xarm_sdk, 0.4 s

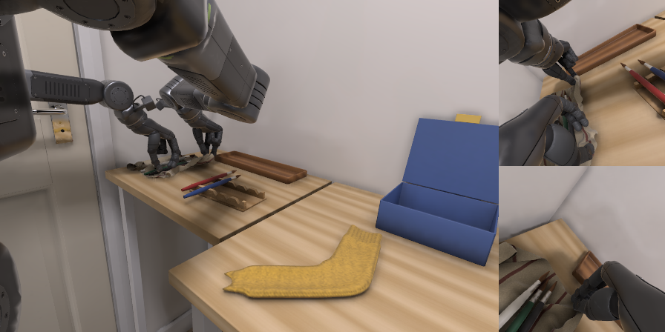R 619 -351 36, -10 -9 -99, 68 -73 0, 0, tips 15 42 125, 24 48 125, 5 50 127, -10 43 56, -22 41 51. L 532 -227 35, -10 -9 -99, -68 73 0, 27, tips 15 -25 124, 23 -68 125, 6 -68 125, -10 -41 66, -21 -39 60. Base. Camera -242 -285 273, 93 -22 -30, -22 -97 3
right.set_servo_cartesian([619.4, -351.3, 36.0, 180.0, 7.9, 42.7])
right.set_gripper_position(0)
right.move_thumb(14.8, 41.6, 125.3)
right.move_index(23.9, 47.6, 124.9)
right.move_middle(4.9, 49.6, 126.9)
right.move_ring(-10.4, 43.3, 55.6)
right.move_little(-21.9, 41.4, 51.0)
left.set_servo_cartesian([531.6, -227.0, 35.2, 179.9, -7.7, -136.9])
left.set_gripper_position(240)
left.move_thumb(15.2, -25.5, 124.1)
left.move_index(23.4, -67.5, 125.1)
left.move_middle(6.3, -67.6, 125.0)
left.move_ring(-9.7, -40.6, 65.9)
left.move_little(-21.4, -39.3, 59.5)
base.move(0.0, 0.0, 0.0)

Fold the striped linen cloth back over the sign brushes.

right.set_servo_cartesian([619.5, -351.3, 35.9, 180.0, 7.9, 42.7])
right.move_thumb(16.1, 59.1, 118.9)
right.move_index(22.0, 42.4, 123.0)
right.move_middle(5.0, 39.2, 121.4)
right.move_ring(-10.7, 43.7, 55.3)
right.move_little(-21.5, 41.4, 51.1)
left.set_servo_cartesian([532.4, -227.8, 14.3, 179.9, -7.6, -136.9])
left.set_gripper_position(242)
left.move_thumb(15.4, -25.5, 123.9)
left.move_index(23.4, -66.5, 125.1)
left.move_middle(6.3, -67.5, 124.9)
left.move_ring(-9.7, -40.6, 66.0)
left.move_little(-21.2, -39.3, 59.6)
base.move(0.1, 0.0, 0.0)
